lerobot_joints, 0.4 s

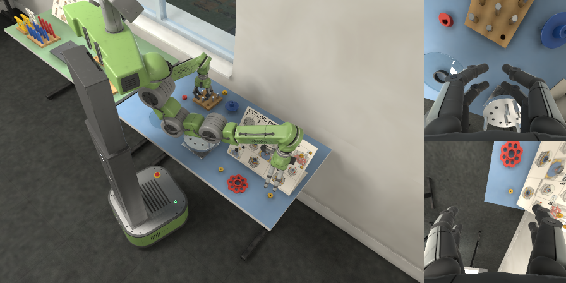R joints 57 27 64 26 113 156 26, 371 -648 345, 0 0 -100, 87 49 0, 126, tips 18 -74 147, 18 74 147, -18 74 147, -18 -74 147. L joints -16 -7 50 65 128 138 -84, 487 73 152, 0 -1 -100, 67 -74 0, 23, tips 19 19 147, 18 -20 147, -18 -19 147, -18 19 146. Torso joints 755. Base. Camera -302 -1072 1462, 38 50 -78, 82 -57 4
{"right_j1.pos": 57.2, "right_j2.pos": 26.6, "right_j3.pos": 63.6, "right_j4.pos": 25.9, "right_j5.pos": 112.8, "right_j6.pos": 156.3, "right_j7.pos": 26.1, "right_grip.pos": 100, "right_thumb_x.pos": 18.4, "right_thumb_y.pos": -73.8, "right_thumb_z.pos": 146.7, "right_index_x.pos": 18.4, "right_index_y.pos": 73.7, "right_index_z.pos": 146.7, "right_middle_x.pos": -18.4, "right_middle_y.pos": 73.7, "right_middle_z.pos": 146.7, "right_ring_x.pos": -18.4, "right_ring_y.pos": -73.7, "right_ring_z.pos": 146.7, "left_j1.pos": -16.5, "left_j2.pos": -6.6, "left_j3.pos": 49.8, "left_j4.pos": 64.5, "left_j5.pos": 128.4, "left_j6.pos": 137.7, "left_j7.pos": -83.5, "left_grip.pos": 18, "left_thumb_x.pos": 18.7, "left_thumb_y.pos": 19.3, "left_thumb_z.pos": 146.7, "left_index_x.pos": 18.4, "left_index_y.pos": -19.6, "left_index_z.pos": 146.5, "left_middle_x.pos": -18.4, "left_middle_y.pos": -19.3, "left_middle_z.pos": 146.5, "left_ring_x.pos": -18.4, "left_ring_y.pos": 19.1, "left_ring_z.pos": 146.2, "t1.pos": 754.8, "forward.pos": 0.0, "left.pos": 0.0, "turn_left.pos": 0.0}

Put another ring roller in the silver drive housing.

{"right_j1.pos": 57.3, "right_j2.pos": 26.6, "right_j3.pos": 63.6, "right_j4.pos": 25.9, "right_j5.pos": 112.8, "right_j6.pos": 156.3, "right_j7.pos": 26.1, "right_grip.pos": 100, "right_thumb_x.pos": 18.4, "right_thumb_y.pos": -73.8, "right_thumb_z.pos": 146.7, "right_index_x.pos": 18.4, "right_index_y.pos": 73.6, "right_index_z.pos": 146.7, "right_middle_x.pos": -18.4, "right_middle_y.pos": 73.6, "right_middle_z.pos": 146.7, "right_ring_x.pos": -18.4, "right_ring_y.pos": -73.6, "right_ring_z.pos": 146.7, "left_j1.pos": -8.5, "left_j2.pos": 1.6, "left_j3.pos": 39.8, "left_j4.pos": 59.6, "left_j5.pos": 135.6, "left_j6.pos": 126.0, "left_j7.pos": -81.2, "left_grip.pos": 18, "left_thumb_x.pos": 18.7, "left_thumb_y.pos": 19.6, "left_thumb_z.pos": 146.4, "left_index_x.pos": 18.4, "left_index_y.pos": -19.7, "left_index_z.pos": 146.7, "left_middle_x.pos": -18.4, "left_middle_y.pos": -19.1, "left_middle_z.pos": 146.4, "left_ring_x.pos": -18.4, "left_ring_y.pos": 19.0, "left_ring_z.pos": 146.3, "t1.pos": 754.8, "forward.pos": -0.1, "left.pos": -0.2, "turn_left.pos": 0.0}
